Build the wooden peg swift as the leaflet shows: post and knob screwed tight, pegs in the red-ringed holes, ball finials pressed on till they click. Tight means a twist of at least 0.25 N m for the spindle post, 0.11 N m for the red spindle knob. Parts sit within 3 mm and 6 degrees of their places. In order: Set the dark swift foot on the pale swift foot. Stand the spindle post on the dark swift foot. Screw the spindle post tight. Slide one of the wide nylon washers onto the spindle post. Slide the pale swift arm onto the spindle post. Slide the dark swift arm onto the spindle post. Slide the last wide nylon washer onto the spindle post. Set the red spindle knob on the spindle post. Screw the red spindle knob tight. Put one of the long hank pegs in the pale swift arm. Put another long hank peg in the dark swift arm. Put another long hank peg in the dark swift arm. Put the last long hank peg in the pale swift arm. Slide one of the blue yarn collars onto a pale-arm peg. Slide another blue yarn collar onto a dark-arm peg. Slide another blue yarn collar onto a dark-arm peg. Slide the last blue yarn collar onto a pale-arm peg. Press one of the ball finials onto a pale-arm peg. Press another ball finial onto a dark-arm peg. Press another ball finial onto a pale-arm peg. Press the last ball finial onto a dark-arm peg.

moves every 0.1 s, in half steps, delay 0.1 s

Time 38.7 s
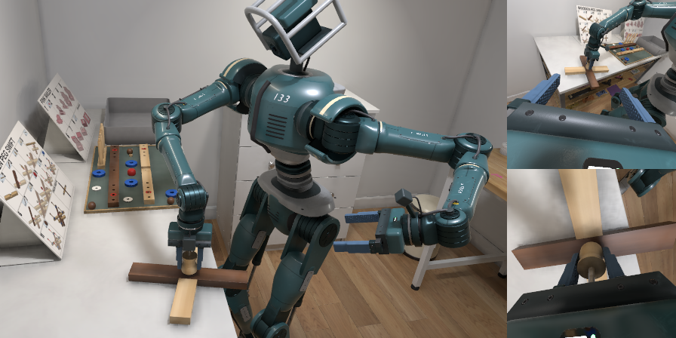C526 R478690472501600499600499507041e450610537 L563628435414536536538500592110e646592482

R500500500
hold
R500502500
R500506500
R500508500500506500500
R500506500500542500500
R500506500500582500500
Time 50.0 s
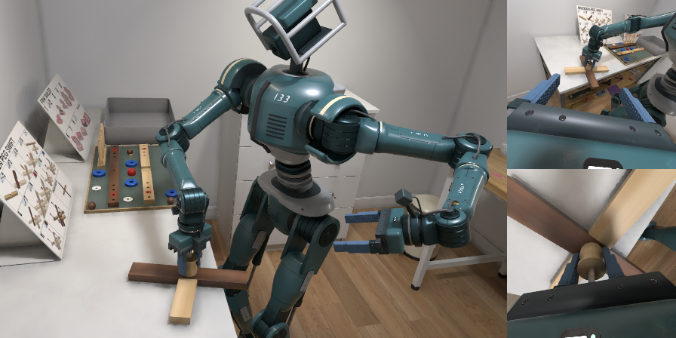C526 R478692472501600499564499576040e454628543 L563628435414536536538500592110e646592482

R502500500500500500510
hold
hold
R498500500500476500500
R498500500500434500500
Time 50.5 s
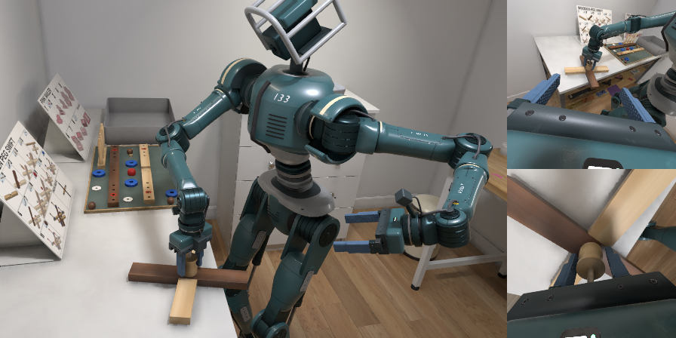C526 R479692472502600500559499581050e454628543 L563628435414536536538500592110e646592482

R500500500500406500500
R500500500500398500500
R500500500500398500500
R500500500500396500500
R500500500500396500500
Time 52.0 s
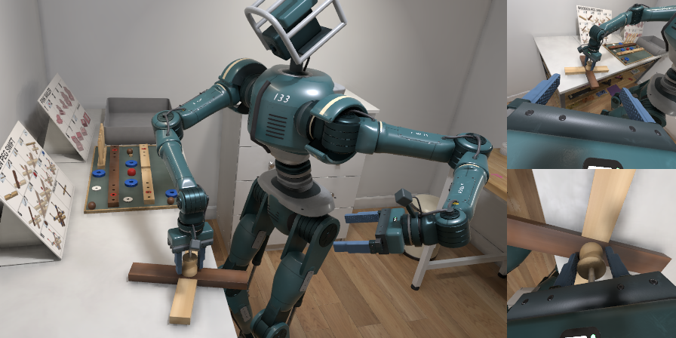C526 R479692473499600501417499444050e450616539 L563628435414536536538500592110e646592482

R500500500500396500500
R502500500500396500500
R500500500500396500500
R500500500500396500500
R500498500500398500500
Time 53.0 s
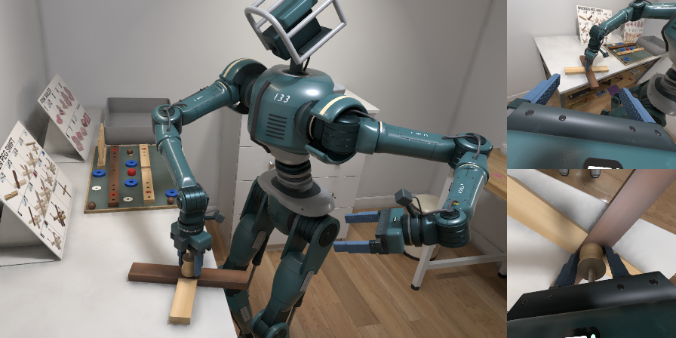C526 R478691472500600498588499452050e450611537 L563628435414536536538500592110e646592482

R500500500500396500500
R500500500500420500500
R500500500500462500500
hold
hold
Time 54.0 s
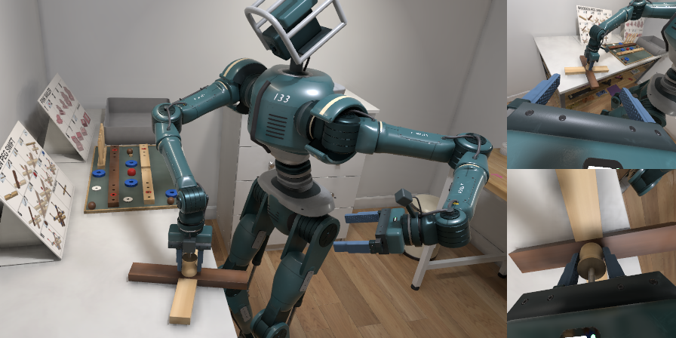C526 R478691472501600498600499507041e450610537 L563628435414536536538500592110e646592482

R500500500500544500490
R500502500500582500500
R500502500500600500500
R500502500502602500500
R500500500500604500500
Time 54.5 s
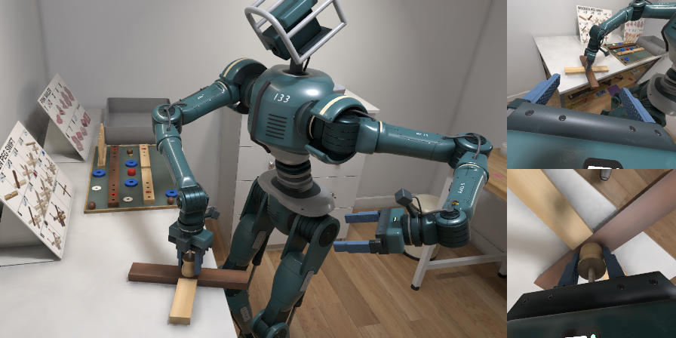C526 R478691472500600498585499448041e450611537 L563628435414536536538500592110e646592482

R500500500500604500500
R500500500500604500500
R500500500500604500500
R500500500500604500500
R500500500500604500500
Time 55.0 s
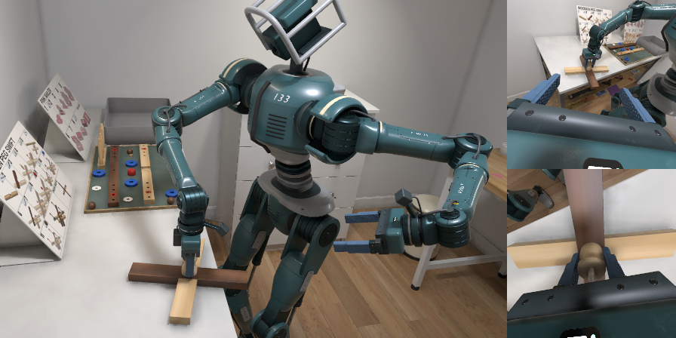C526 R478692473498600499505499400041e450613538 L563628435414536536538500592110e646592482

R500500500500604500500
R500500500500604500500
R500500500500604500500
R500500500500604500500
R500500500500604498500
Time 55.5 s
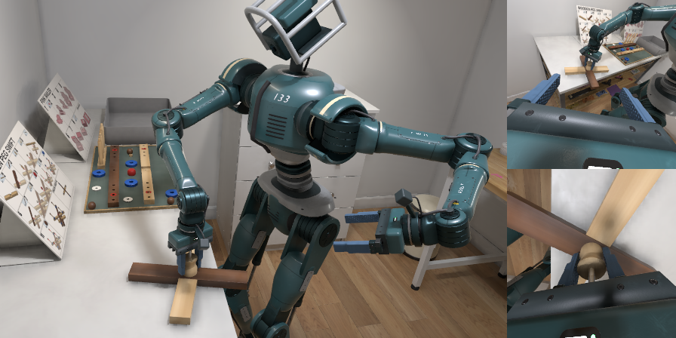C526 R479692473498600501414499448041e451616539 L563628435414536536538500592110e646592482

R500500500500604500500
R500500502500604500500
R500500502500604500500
R502500502500604500500
R502500500500604500500
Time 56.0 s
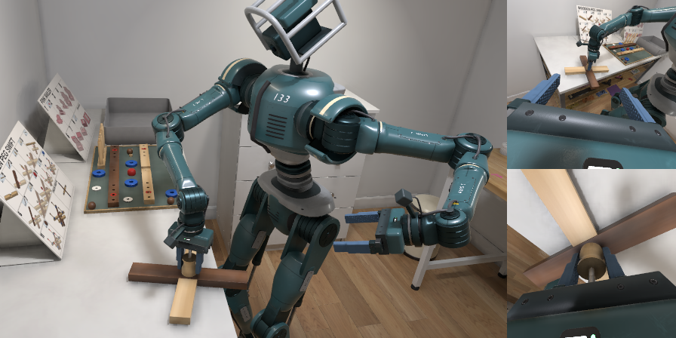C526 R479692472499600501406499533041e451618540 L563628435414536536538500592110e646592482

R502502502500604498500
R502502502500604498500
R502502500500604498500e507522505
R502500500500604500500
R502500500500604500500
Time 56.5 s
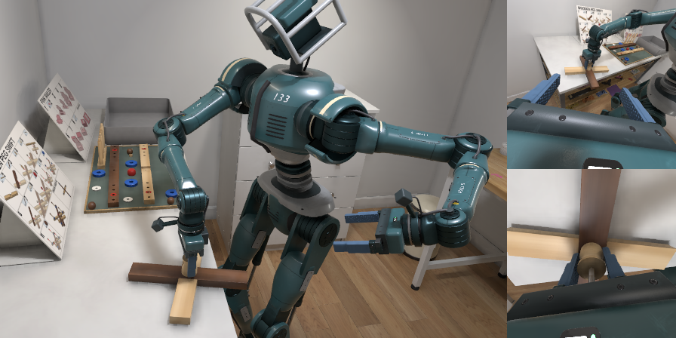C526 R479692472501600501475499597041e452622541 L563628435414536536538500592110e645592482

R502500500500604498500
R502500500500604498500
R502500500500596500500
R502500500500560500500
hold
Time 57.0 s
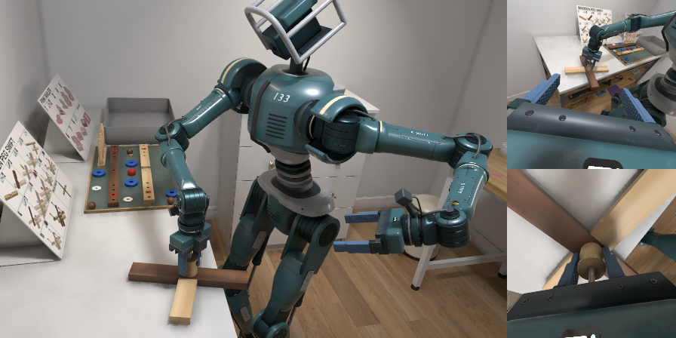C526 R478692472501600500562500579041e453627542 L563628435414536536538500592110e645592482

hold
hold
R500500500500500500515
R500500500500500500509
hold
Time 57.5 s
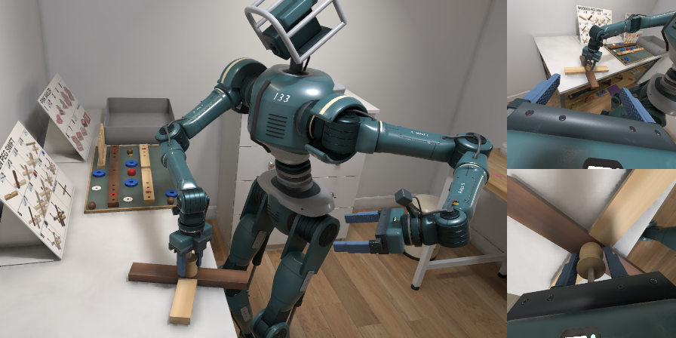C526 R478692472501600500564500576051e454627542 L563628435414536536538500592110e645592482

hold
R500500500500478498500
R500500498500436500500
R498500498500406500500
R500500500500396500500
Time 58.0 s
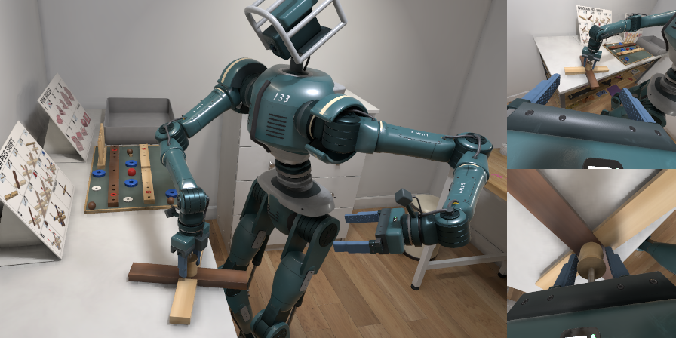C526 R479692472501600500537499593050e453626542 L563628435414536536538500592110e645592482

R500500500500396500500
R500502500500396500500
R500500500500396500500
R500500500500396500500
R500498500500398500500
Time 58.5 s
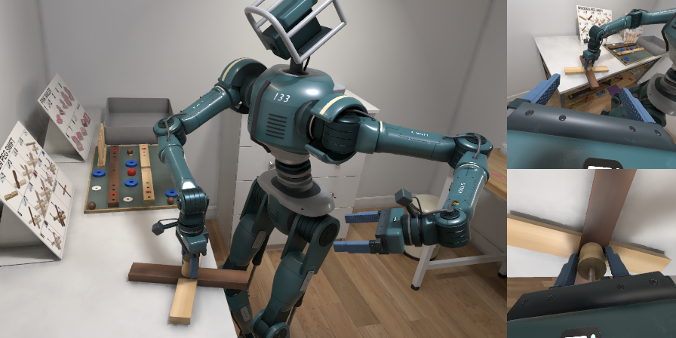C526 R479692472501600502444499583050e452622541 L563628435414536536538500592110e645592482

R500498500500398500500
R502500500500396498500
R500500500500396500500
R500500500500396500500
R500498500500396500500
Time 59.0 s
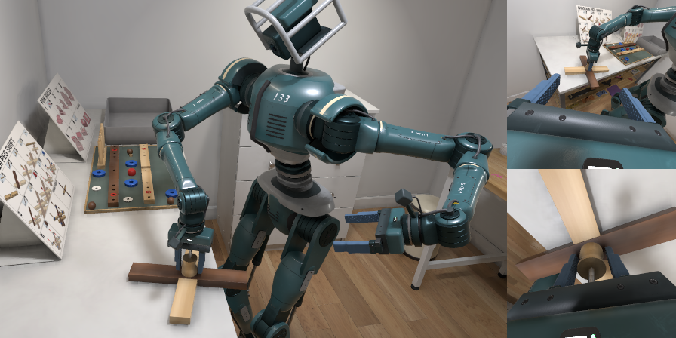C526 R479692473499600502400499500050e451618539 L563628435414536536538500592110e645592482

R500500500500396500500
R500500500500396498500
R500500500500396500500
R500500500500398500500
R500500500500398500500
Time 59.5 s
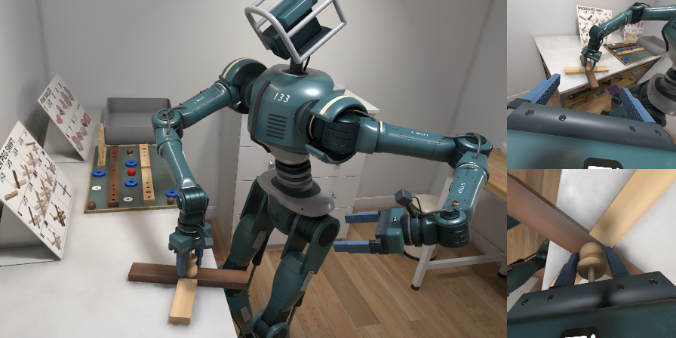C526 R478692473498600500453499412050e451614538 L563628435414536536538500592110e645592482

R500500500500396500500
R500500500500396500500
R500500500500396500500
R500500500500396500500
R500500500500396500500
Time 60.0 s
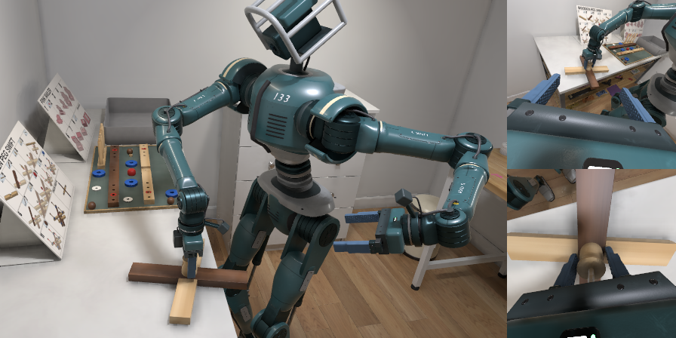C526 R478692472499600498547499412050e450612537 L563628435414536536538500592110e645592482

R500500500500396500500
R500500500500396500500
R500500500502396500500
R500500500502396500500
R500500500500420500500
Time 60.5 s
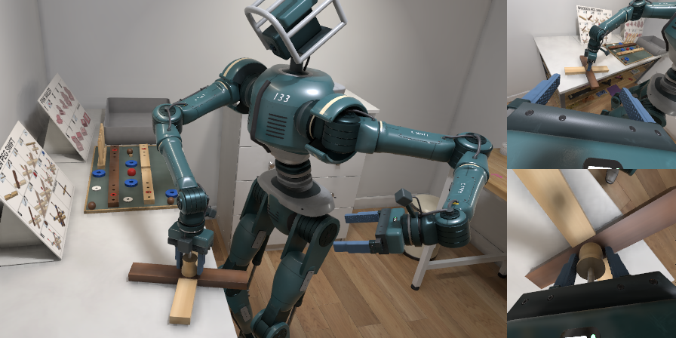C526 R478692472500600499599499490050e451610536 L563628435414536536538500592110e645592482

R500500500500462500500
hold
hold
R500500500500500500460
R500500500500500500460
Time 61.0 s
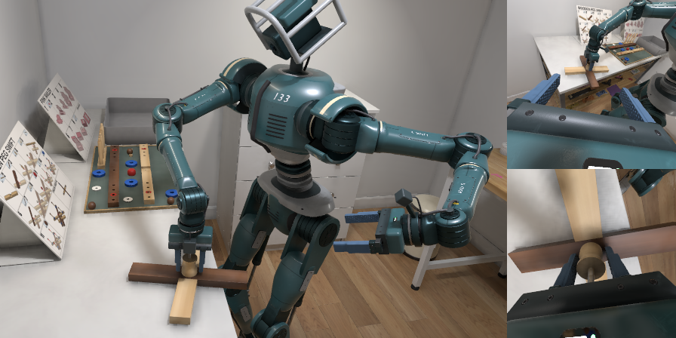C526 R478692472501600499600499507044e451610536 L563628435414536536538500592110e645592482

R500500500500500500460
R500500500500500500490
R500500500500508500490
R500500500500544500490
R500500500500584500500
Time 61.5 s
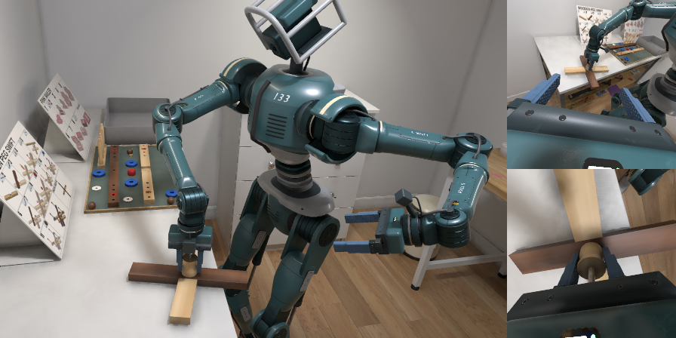C526 R478692472500600499600499493041e451610536 L563628435414536536538500592110e645592482

R500500500500600500500
R500500500500604500500
R500500500500604500500
R500500500500604500500
R500500500500604500500
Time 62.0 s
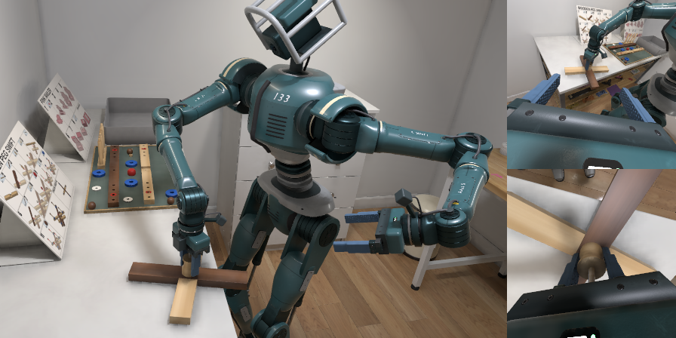C526 R478692472499600499559499419041e451611537 L563628435414536536538500592110e645592482

R500500500500604500500
R500502500500604500500
R500502500500604500500
R502500500500604500500
R502500500500604500500
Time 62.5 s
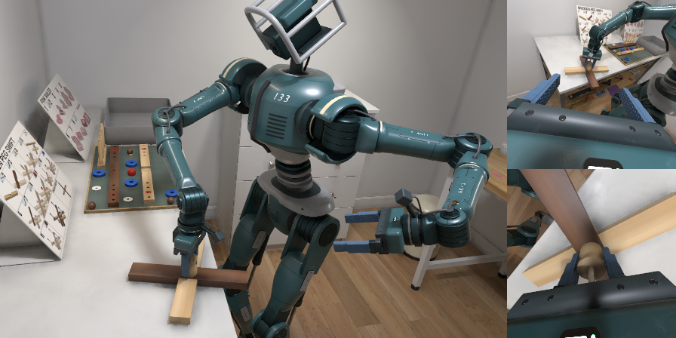C526 R478692473498600500457499410040e450614538 L563628435414536536538500592110e645592482

R502500500500604498500
R502500500500604498500
R502500500500604500500
R502500500500604500500
R502500500500604498500
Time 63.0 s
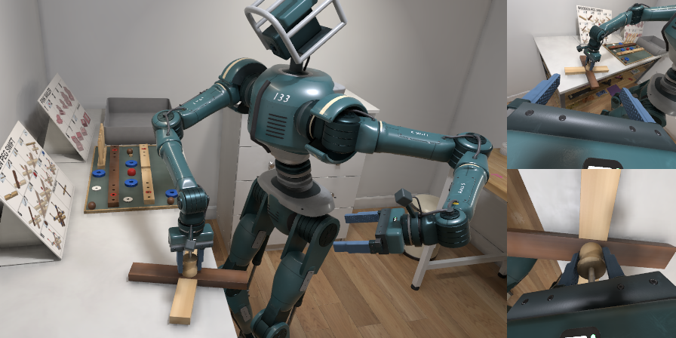C526 R479692473498600501401499485040e451616539 L563628435414536536538500592110e645592482

R502500500500604498500
R502500500500604498500
R502500500500604498500
R502500500500604500500e505522507
R502500500500604500500
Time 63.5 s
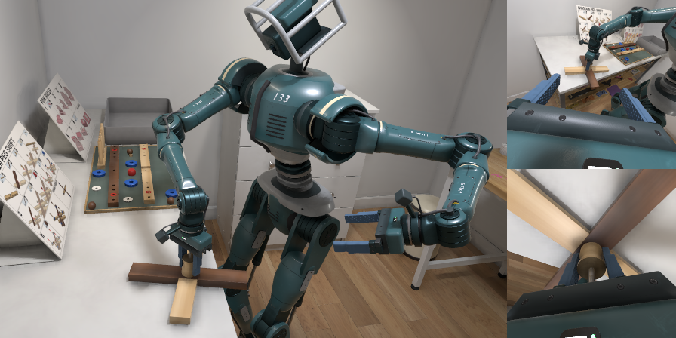C526 R479692472500600502433499574040e452621540 L563628435414536536538500592110e645592482

R500500500498604498500
R500500500498604498500
R500500500500604500500
R500500500500604500500
R500500500500604500500
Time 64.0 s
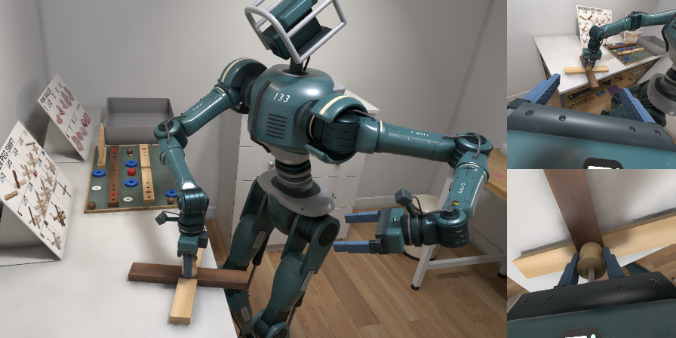C526 R479692472501600500514499599040e452624541 L563628435414536536538500592110e645592482

R500500500500598500500
R500500500500560500500
R500500500500520500500
R500500500500504500500
hold
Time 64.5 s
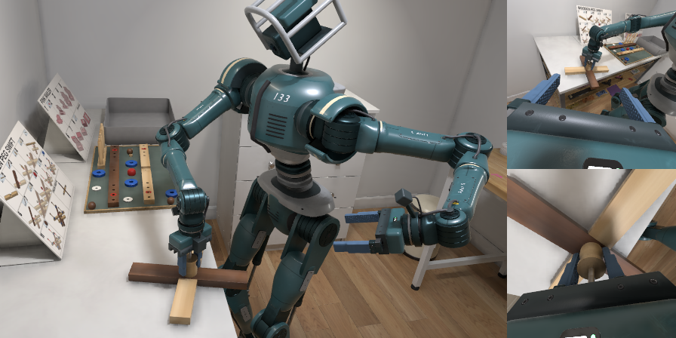C526 R478692472502600499565499576040e454627542 L563628435414536536538500592110e645592482

R500500500500500500514
R500500500500500500510
hold
hold
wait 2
R500500500500492500500
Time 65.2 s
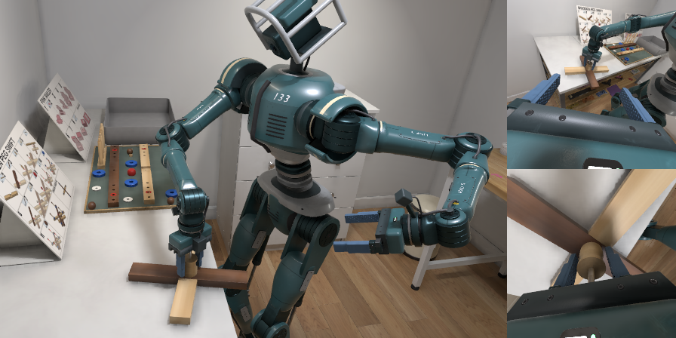C526 R478692472502600499565499576051e454628542 L563628435414536536538500592110e645592482

R500500500500456500500
R500500500500418500500
R500500500500402500500
R500500500500398500500
R500500500500396500500
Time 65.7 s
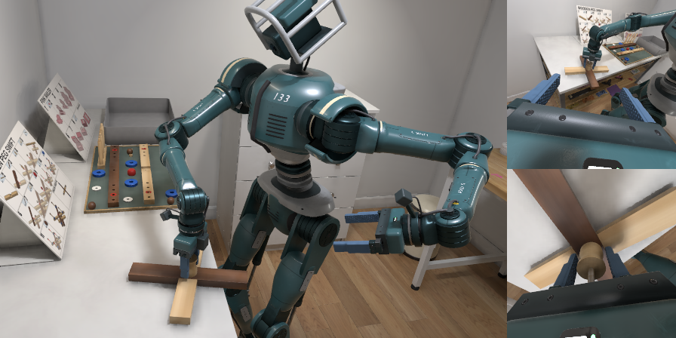C526 R479692472502600501510499599051e452624541 L563628435414536536538500592110e645592482

R500500500500396500500
R500500500500396500500
R500500500500398500500
R500500500500398500500
R500500500500396500500
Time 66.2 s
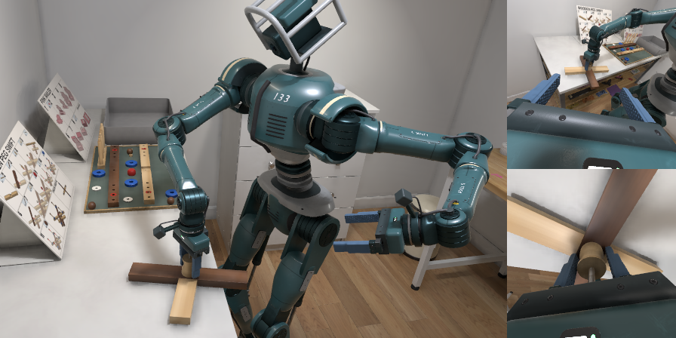C526 R479692472500600502430499571051e452621540 L563628435414536536538500592110e645592482

R500500500500396500500
R500500500500398500500
R502500500500398498500
R500500498500398500500
R498500500500396500500
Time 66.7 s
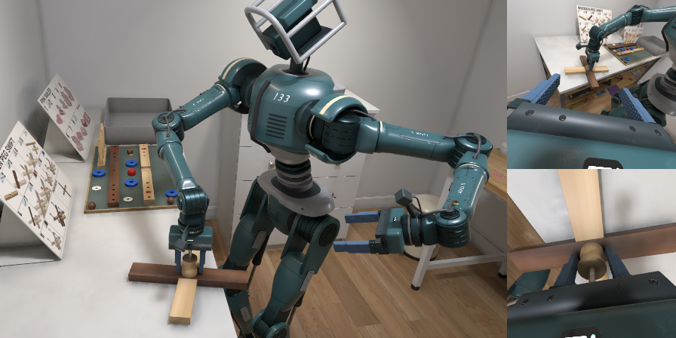C526 R479692473499600501404499473051e451617539 L563628435414536536538500592110e645592482

R500500500500396500500
R500500500500396500500
R502498500500396500500
R500500500500398500500
R500500500500398500500
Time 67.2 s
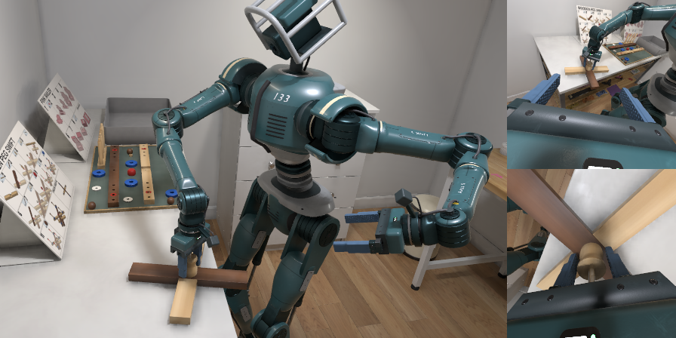C526 R478692473498600500469499405051e451614538 L563628435414536536538500592110e645592482

R498500500500396500500
R498500500500404500500
R500500500500440500500
hold
hold
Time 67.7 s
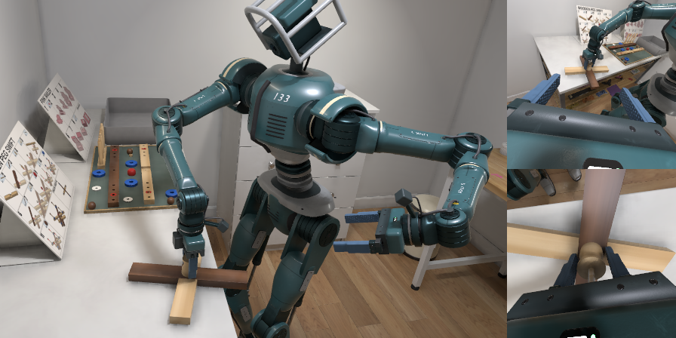C526 R478692472499600498542499409050e450612537 L563628435414536536538500592110e645592482

hold
R500500500500500500460
R500500500500500500460
R500500500500500500460
R500500500500500500490
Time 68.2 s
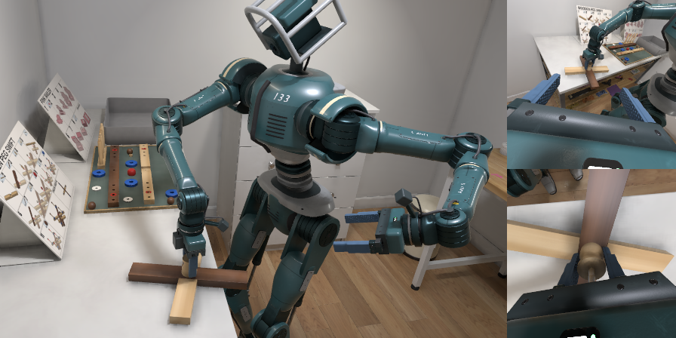C526 R478692472499600498542499409041e450612537 L563628435414536536538500592110e645592482

R500500500500500500490
R500500500500500500490
R500500500500524500500
R500500500500566500500
R500500500500594498500
R500500500500602498500
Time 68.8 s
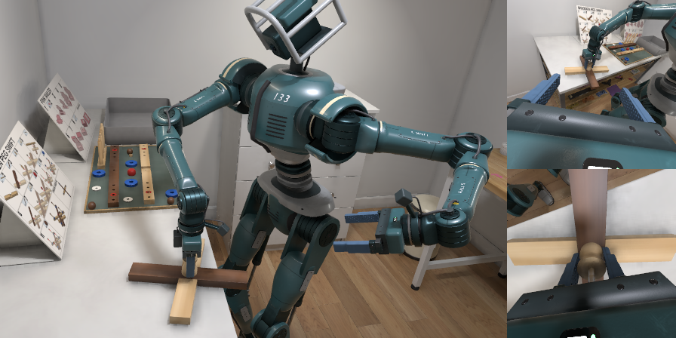C526 R478692473499600499502499400041e450613538 L563628435414536536538500592110e645592482

R500500500500602500500
R500500500500604500500
R500500500500604500500
R500500498500604500500
R498500498500604500500
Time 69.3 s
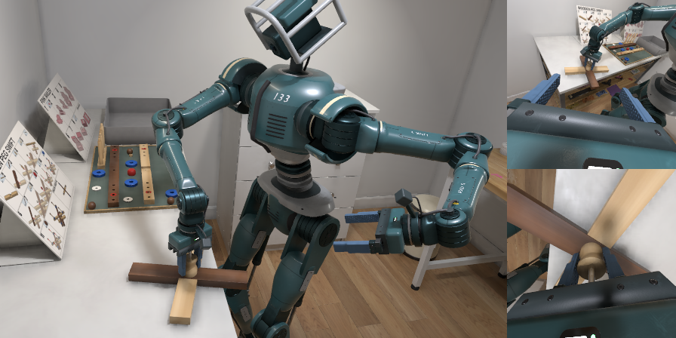C526 R478692473498600500424499435041e451615538 L563628435414536536538500592110e645592482

R500500500500604500500
R500500500500604500500
R500500500500604500500
R500500500500604500500
R500500500500604498500
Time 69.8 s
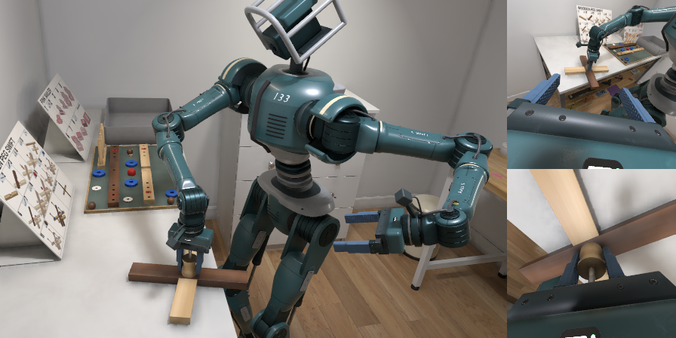C526 R479692472499600501404499526041e451618539 L563628435414536536538500592110e645592482

R500500500500604498500
R500500500500604500500
R500500500500604500500
R500500500500604500500
R500500500500604500500
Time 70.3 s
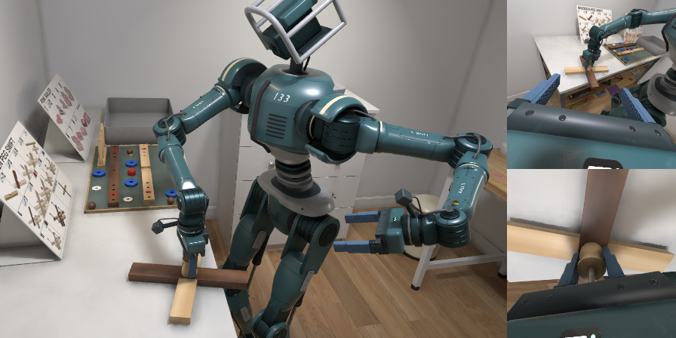C526 R479692472501600501478499597041e452622541 L563628435414536536538500592110e645592482

R500500500500604500500
R500500500500582500500
R500500500500542500500
hold
hold
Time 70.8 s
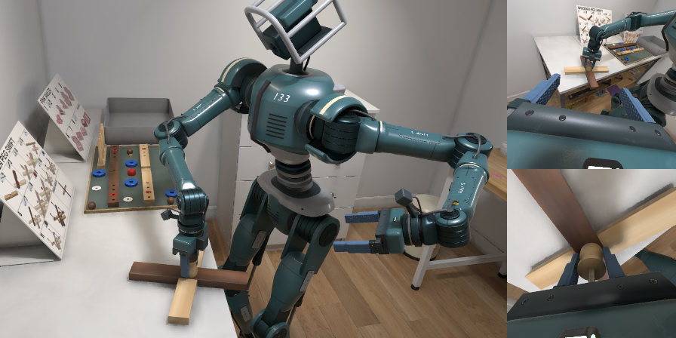C526 R479692472502600500532499595041e453625542 L563628435414536536538500592110e645592482

R500502500500514500500
R500502500500526500500
R500502500500520500500
hold
hold
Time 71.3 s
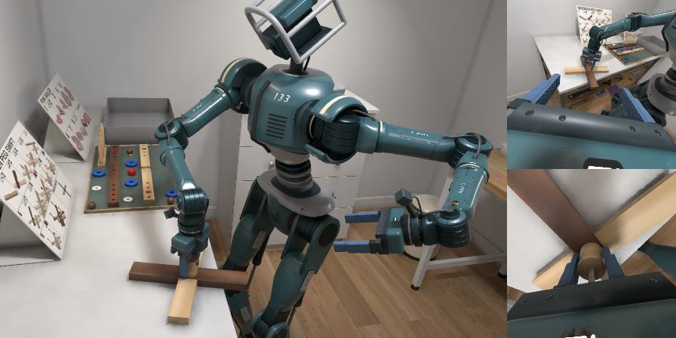C526 R479692472502600500544499590041e453625542 L563628435414536536538500592110e645592482

R500502500500514500500
R500502500500526500500
R500502500500520500500
hold
hold
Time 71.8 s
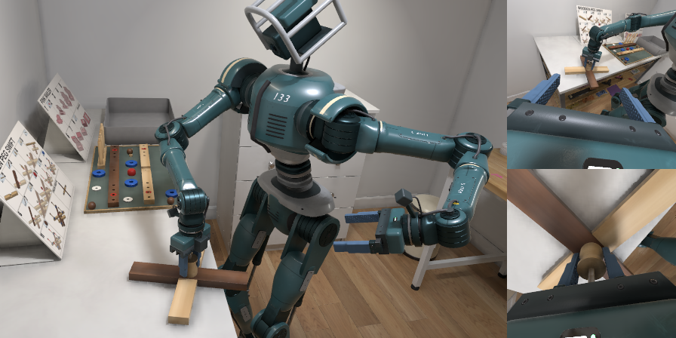C526 R479692472502600499553500585041e453626542 L563628435414536536538500592110e645592482

R500500500500502500514
hold
hold
hold
hold
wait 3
